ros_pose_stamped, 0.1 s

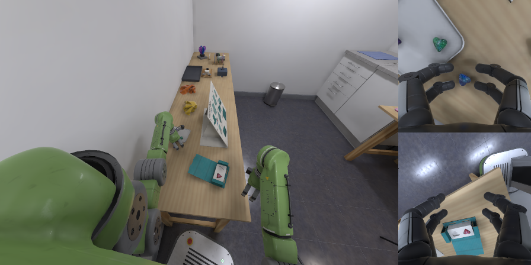R 419 -93 97, 0 0 -100, -98 18 0, 72, tips 18 -44 146, 18 44 146, -18 44 147, -18 -44 147. L 543 391 21, 15 -11 -98, -53 -85 1, 35, tips 18 25 131, 18 -26 131, -18 -25 130, -18 26 130. Base. Head 24 47. Camera 106 34 733, 62 28 -74, 41 -91 0
right_pose: {position: {x: 0.4192, y: -0.0932, z: 0.0969}, orientation: {x: 0.639, y: -0.769, z: 0.002, w: 0.001}}
right_gripper: {position: 0.0722}
right_thumb: {thumb_x: 0.0184, thumb_y: -0.0438, thumb_z: 0.1462}
right_index: {index_x: 0.0184, index_y: 0.0444, index_z: 0.1464}
right_middle: {middle_x: -0.0184, middle_y: 0.0441, middle_z: 0.1467}
right_ring: {ring_x: -0.0184, ring_y: -0.0444, ring_z: 0.1466}
left_pose: {position: {x: 0.5429, y: 0.3909, z: 0.0206}, orientation: {x: 0.958, y: -0.271, z: 0.088, w: 0.030}}
left_gripper: {position: 0.0353}
left_thumb: {thumb_x: 0.0185, thumb_y: 0.0254, thumb_z: 0.1309}
left_index: {index_x: 0.0184, index_y: -0.0260, index_z: 0.1307}
left_middle: {middle_x: -0.0184, middle_y: -0.0253, middle_z: 0.1304}
left_ring: {ring_x: -0.0184, ring_y: 0.0260, ring_z: 0.1304}
base: {forward: 0.0000, left: 0.0000, turn_left: 0.000}
head: {pan: 0.424, tilt: 0.824}

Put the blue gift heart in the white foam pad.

right_pose: {position: {x: 0.4190, y: -0.0933, z: 0.0971}, orientation: {x: 0.639, y: -0.769, z: 0.001, w: 0.000}}
right_gripper: {position: 0.0724}
right_thumb: {thumb_x: 0.0184, thumb_y: -0.0444, thumb_z: 0.1462}
right_index: {index_x: 0.0184, index_y: 0.0447, index_z: 0.1464}
right_middle: {middle_x: -0.0184, middle_y: 0.0446, middle_z: 0.1467}
right_ring: {ring_x: -0.0184, ring_y: -0.0446, ring_z: 0.1466}
left_pose: {position: {x: 0.5446, y: 0.3972, z: 0.0268}, orientation: {x: 0.994, y: -0.096, z: 0.060, w: 0.012}}
left_gripper: {position: 0.0358}
left_thumb: {thumb_x: 0.0185, thumb_y: 0.0257, thumb_z: 0.1310}
left_index: {index_x: 0.0184, index_y: -0.0258, index_z: 0.1307}
left_middle: {middle_x: -0.0184, middle_y: -0.0248, middle_z: 0.1303}
left_ring: {ring_x: -0.0184, ring_y: 0.0264, ring_z: 0.1303}
